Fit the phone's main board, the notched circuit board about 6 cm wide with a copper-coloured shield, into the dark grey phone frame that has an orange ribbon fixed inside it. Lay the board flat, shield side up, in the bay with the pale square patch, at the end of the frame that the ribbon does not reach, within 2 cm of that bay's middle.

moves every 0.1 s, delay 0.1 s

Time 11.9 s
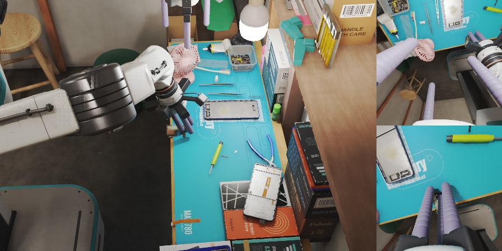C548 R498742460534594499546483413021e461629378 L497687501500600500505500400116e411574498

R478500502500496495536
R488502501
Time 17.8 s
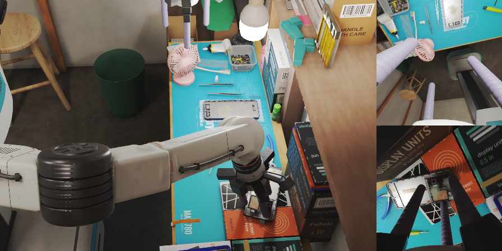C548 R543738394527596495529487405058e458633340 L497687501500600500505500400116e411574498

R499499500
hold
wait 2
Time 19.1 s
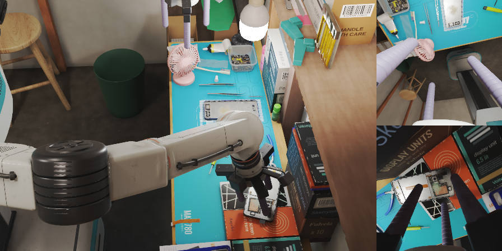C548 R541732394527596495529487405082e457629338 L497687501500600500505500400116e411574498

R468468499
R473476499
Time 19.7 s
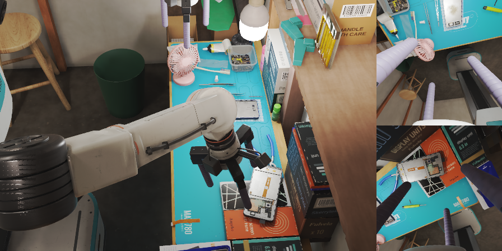C548 R527716394527596495529487405116e448617330 L496687501500600500505500400116e411574498

hold
hold
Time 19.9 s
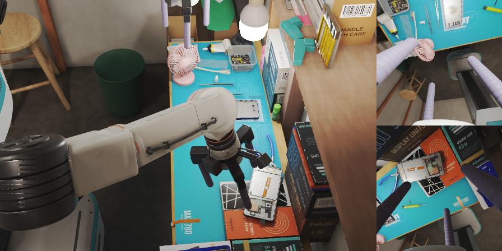C548 R527716394527596495529487405116e448617330 L497687501500600500505500400116e411574498

hold
hold
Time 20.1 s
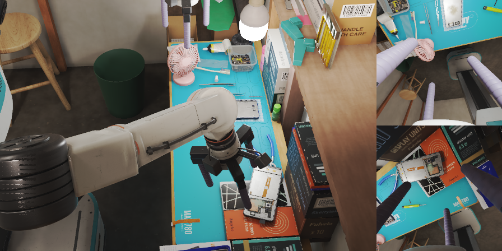C548 R527716394527596495529487405116e448617330 L496687501500600500505500400116e411574498

hold
hold
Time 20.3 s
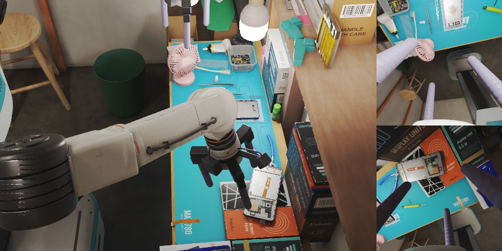C548 R527716394527596495529487405116e448617330 L496687501500600500505500400116e411574498

hold
hold
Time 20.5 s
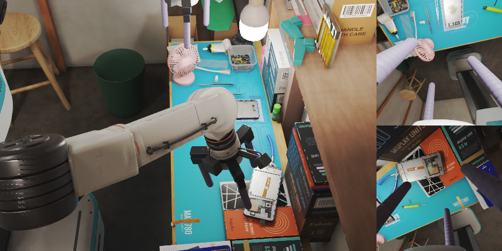C548 R527716394527596495529487405116e448617330 L497687501500600500505500400116e411574498

done
